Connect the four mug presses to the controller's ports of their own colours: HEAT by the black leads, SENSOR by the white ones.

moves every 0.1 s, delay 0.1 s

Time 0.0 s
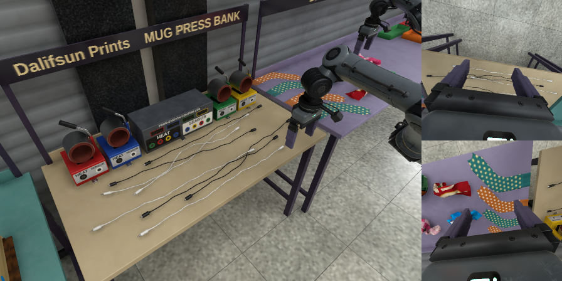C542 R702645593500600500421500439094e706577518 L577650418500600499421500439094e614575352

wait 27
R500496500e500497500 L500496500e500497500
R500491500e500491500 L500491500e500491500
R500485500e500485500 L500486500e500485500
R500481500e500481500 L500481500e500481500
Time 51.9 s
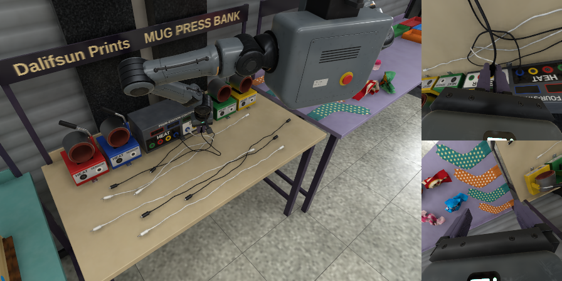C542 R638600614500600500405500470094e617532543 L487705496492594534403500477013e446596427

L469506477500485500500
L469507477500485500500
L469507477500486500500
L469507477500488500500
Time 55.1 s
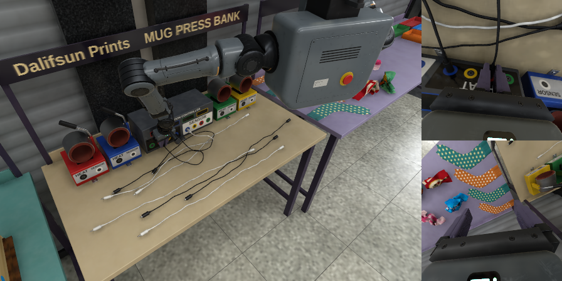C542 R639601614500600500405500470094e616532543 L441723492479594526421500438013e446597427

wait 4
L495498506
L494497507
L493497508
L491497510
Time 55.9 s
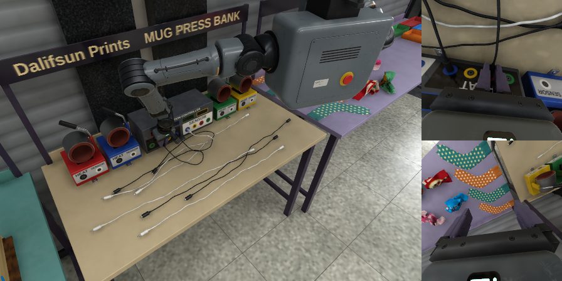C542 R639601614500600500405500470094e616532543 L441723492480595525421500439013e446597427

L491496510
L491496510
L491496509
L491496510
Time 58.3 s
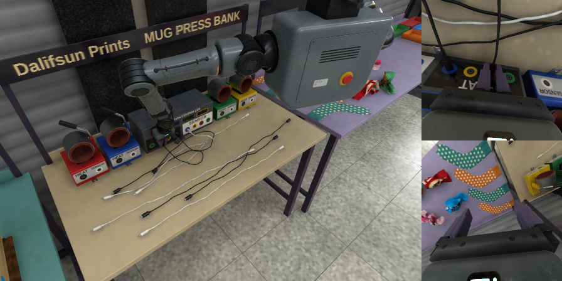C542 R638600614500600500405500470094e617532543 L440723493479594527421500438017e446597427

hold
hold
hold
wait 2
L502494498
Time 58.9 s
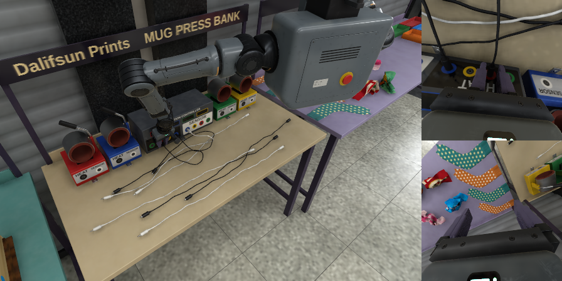C542 R638600614500600500405500470094e616532543 L440723493479594526421499438026e446597427

L506488496
L512481495500502500500
L519475496500505500500
L529474502500509500500
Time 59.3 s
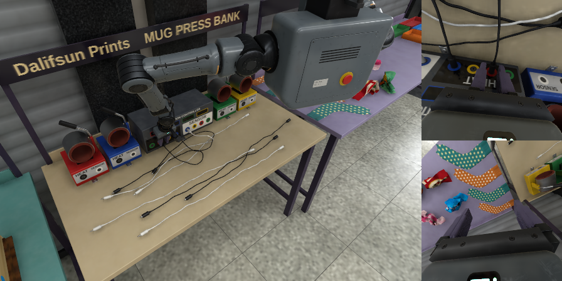C542 R638600614500600500405500470094e617532543 L443718492479594527420500439026e446592426

L537477509500513500500
L542483514501515500500
L544490517500516499500
L545495520500516500500
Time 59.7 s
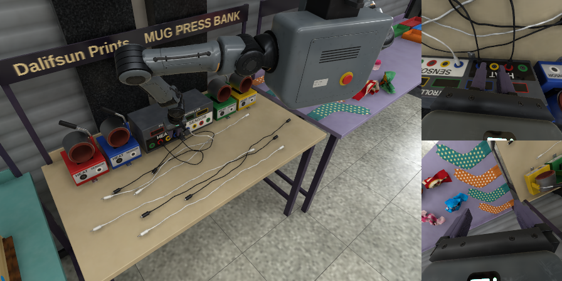C542 R638600614500600500405500470094e617532543 L458708495484594531411499455026e446586426

L544497522501516500500
L543497523500517500500
L542497525500517500500
L541499526500517500500e502534517
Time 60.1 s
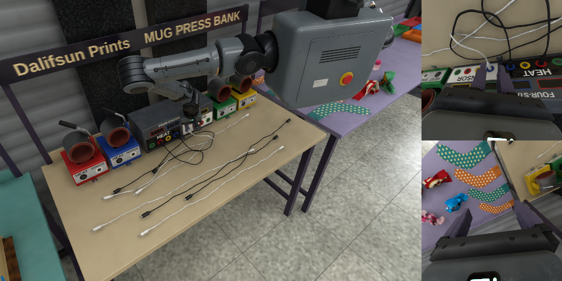C542 R638600614500600500405500470094e616532543 L476706503491594534403500475026e446597428

L540501526500517500500
L539501527500517500500
L539500526500516499497
L539499526500516499507
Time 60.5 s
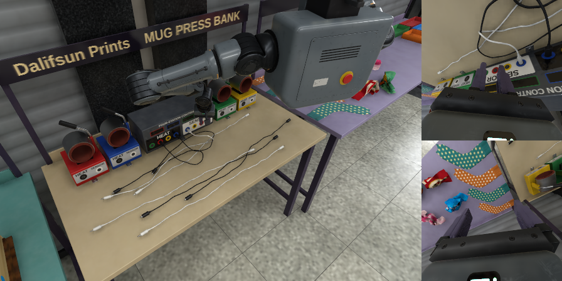C542 R638600614500600500405500470094e616532543 L496706516501594535400499505026e447613437

L538499526500517500500
L537501528500517500500
L536502529500517500500
L536503530500516500500e517524541
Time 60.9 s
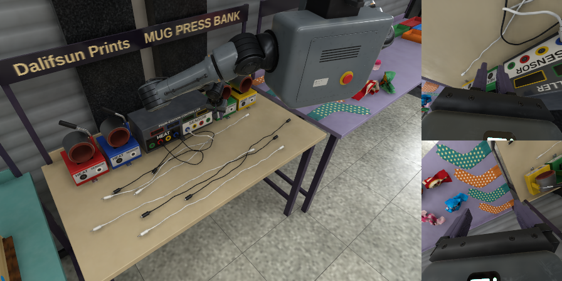C542 R638600614500600500405500470094e616532543 L513706528511594533405500531023e453628451

L536503531500516500500
L536504532500516500500
L536506532500515500500
L535509532500513500500
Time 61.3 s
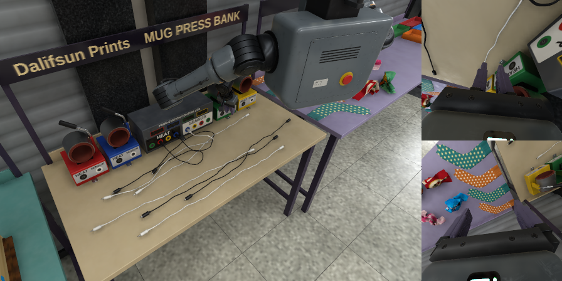C542 R638600614500600500405500470094e617532543 L529708542519594530416500554023e462637469

L532512532500511500500
L529516531500510500500
L527520530500509500500
L522523524500507500500
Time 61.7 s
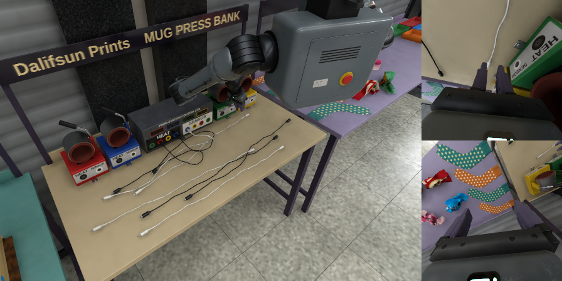C542 R638600614500600500405500470094e616532543 L544713556524594525427500568023e474643485

L517523518501504500500
L510519510501502500500
L506513505
L502506502
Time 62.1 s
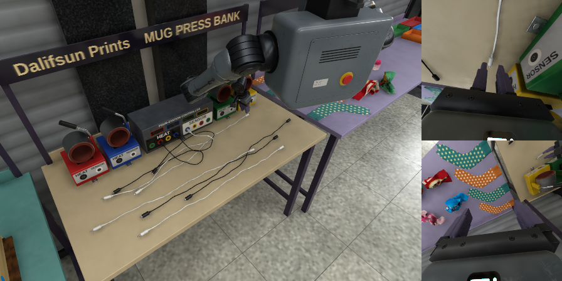C542 R638600614500600500405500470094e616532543 L552723565526594524433500574023e484646493

hold
L499500499500500500500
hold
L500500500
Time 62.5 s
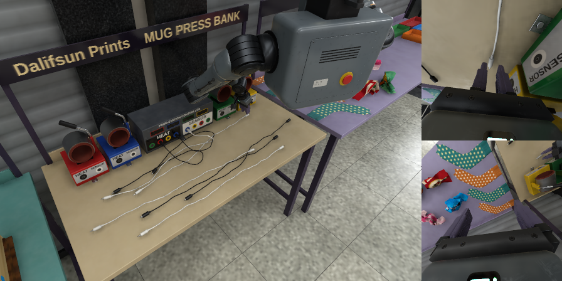C542 R638600614500600500405500470094e617532543 L553724565526594524433500574023e485646493

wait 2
L502506500
L503513500
L503515500
L502513500
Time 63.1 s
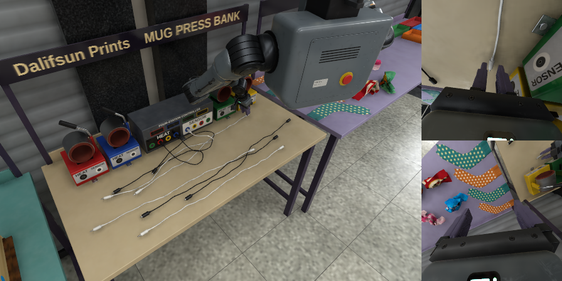C542 R638600614500600500405500470094e617532543 L553727565526594524433500574023e486647493

L501508501
hold
hold
L499500500500499500477
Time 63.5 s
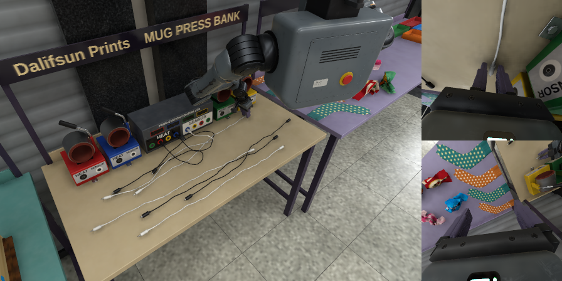C542 R638600614500600500405500470094e617532543 L554731565526594524433500574023e487648493

hold
hold
hold
hold
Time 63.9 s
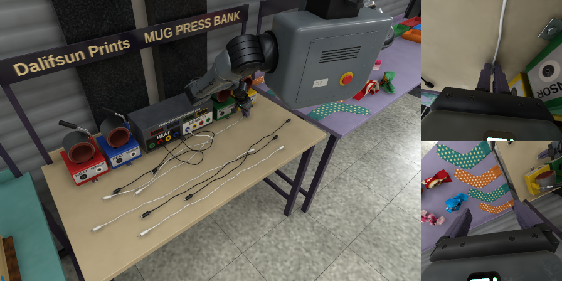C542 R638600614500600500405500470094e617532543 L554731565526594524432500573011e487648492

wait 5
L500495499
L499488497500499500500e494495500
L497481493500496500500
L494476490500493500500
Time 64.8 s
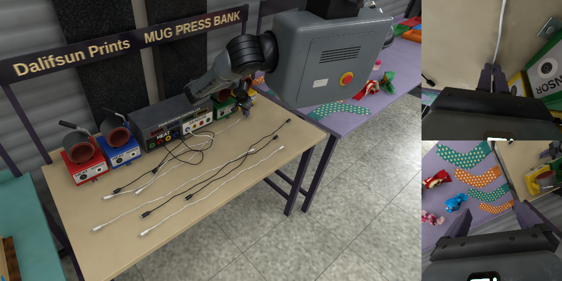C542 R638600614500600500405500470094e617532543 L554728565526594524432500573011e486648492

L491472485500490500500
L487471481499487500500
L484476478499485500500
L484483478500484500500
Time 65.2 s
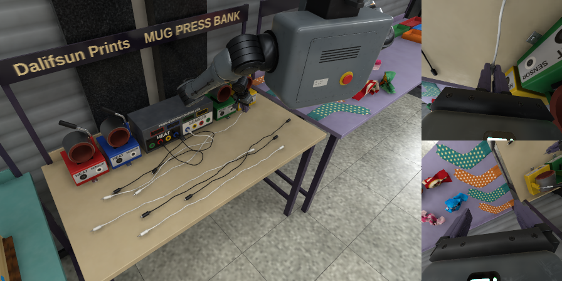C542 R638600614500600500405500470094e616532543 L550716558522594528421500562011e479646487

L483489478500484500500
L482493478500484501500
L481495478500483501500
L480497478499483500500e487497482
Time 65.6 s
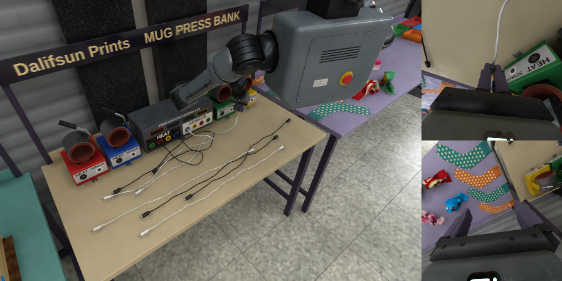C542 R638600614500600500405500470094e616532543 L542710549514594533408500540011e473646478

L480500478499483500500
L480501479500484500500
L481500479500484500500
L480500479500483500500
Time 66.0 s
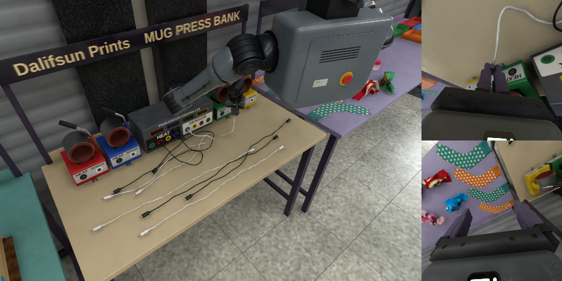C542 R638600614500600500405500470094e617532543 L533710539505594535401500515011e468645469

L481500480500483500500
L482501480500484500500
L481503481500484501500
L480505482500483501500
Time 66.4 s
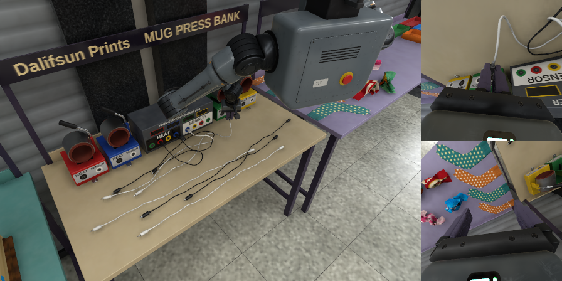C542 R638600614500600500405500470094e617532543 L524710530496594535401500489011e464644460

L480506482500483500500
L480507482500484500500
L480508483500484500500e494494487
L481509485500483500500
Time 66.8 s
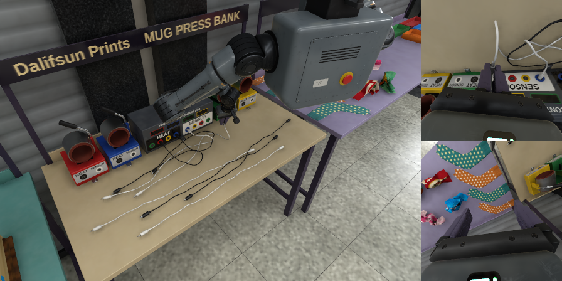C542 R638600614500600500405500470094e617532543 L515712521487594533407500464011e462642453

L478510488500483500500
L476512492500485500500
L476515505500490500500
L477515519500496500500
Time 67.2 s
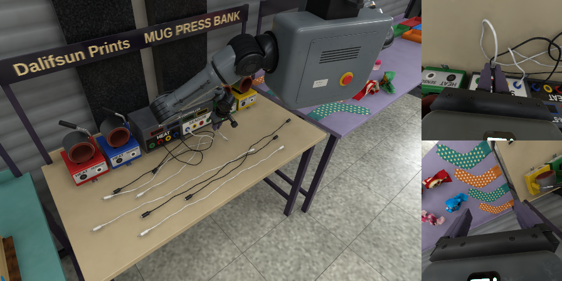C542 R638600614500600500405500470094e617532543 L505717516479594529419500442011e460639447

L480511525500499500500
L483506522e499497510
L488503515
L493501510
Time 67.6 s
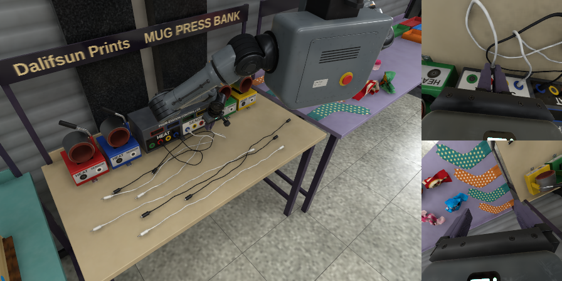C542 R638600614500600500405500470094e617532543 L496722525478594527421499439011e459638450

L497500505
hold
hold
L500500500
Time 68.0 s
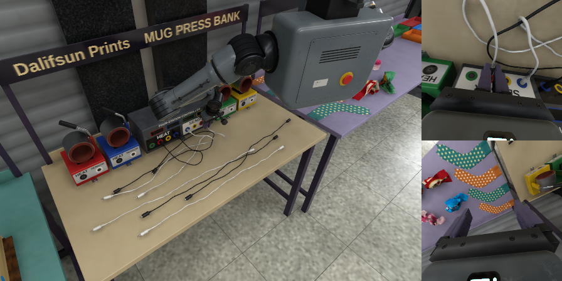C542 R638600614500600500405500470094e617532543 L494722528478594528421500439011e459638451

hold
hold
L499500501
L499500501500499500500
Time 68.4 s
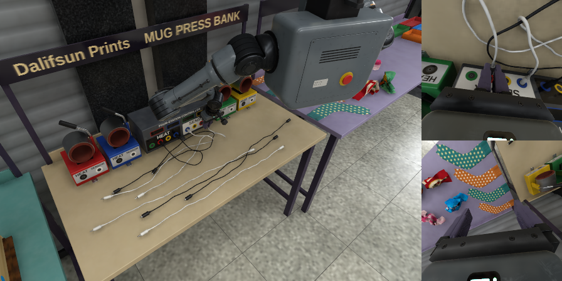C542 R638600614500600500405500470094e617532543 L494722528478594528421500439011e459638451

L498500502
L497501503
L497500504
L498499504
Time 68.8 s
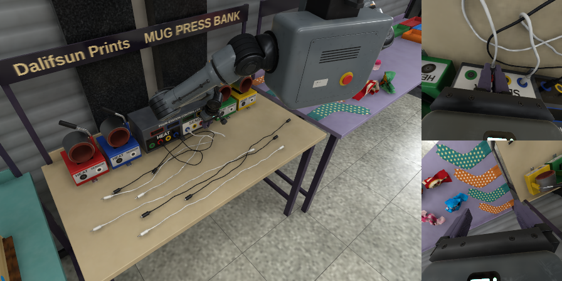C542 R638600614500600500405500470094e617532543 L493723529478594527421500438011e459638452

L498500504
L497500503
L497500503
L496500504
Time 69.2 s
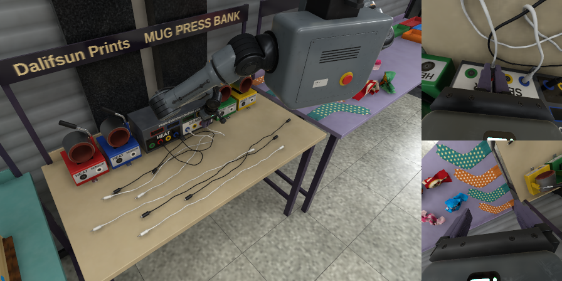C542 R638600614500600500405500470094e617532543 L492722530478594527421500438011e459638452

L496499505
L495499506
hold
hold
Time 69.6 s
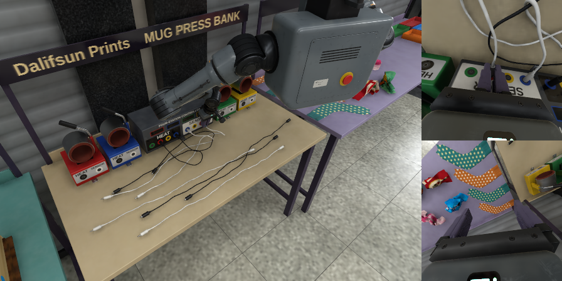C542 R638600614500600500405500470094e617532543 L492722531479594527421500438011e459638453

hold
hold
hold
L496498505
L495498506
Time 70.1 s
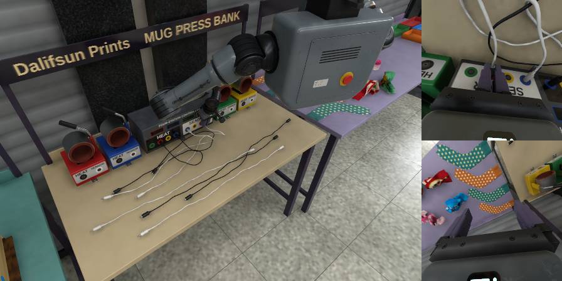C542 R639601614500600500405500470094e617532543 L492722531479594527421500438011e459638453

L493497508
L492497509
L491497509
L492497509
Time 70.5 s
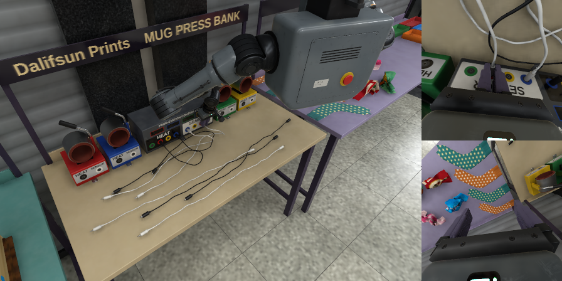C542 R639601614500600500405500470094e617532543 L491722532479594526421500439011e459638454

L492497508
hold
hold
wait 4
L494497506
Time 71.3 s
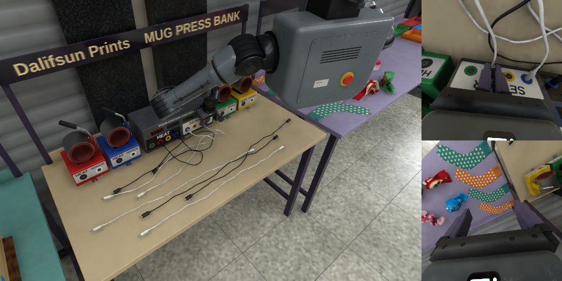C542 R639601614500600500405500470094e617532543 L491722532480594526421500439011e459638454

L496498503
L498498501
L500499499
L501500497
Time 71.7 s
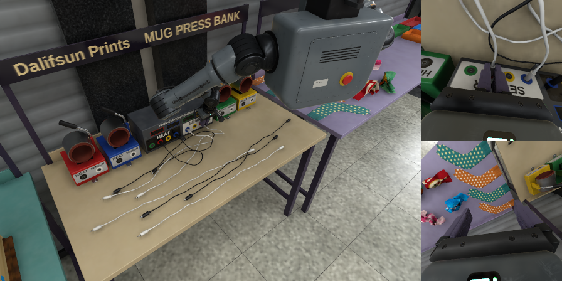C542 R638600614500600500405500470094e617532543 L491722532479594527421500438011e459638454

L501500496
L502501496
hold
L502501496
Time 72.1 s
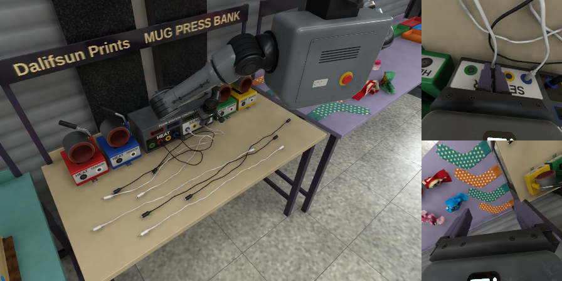C542 R638600615500600500405500470094e617532543 L491722532478593528421500438011e459638453

hold
hold
L501500497499500500514
L500500498499500500512
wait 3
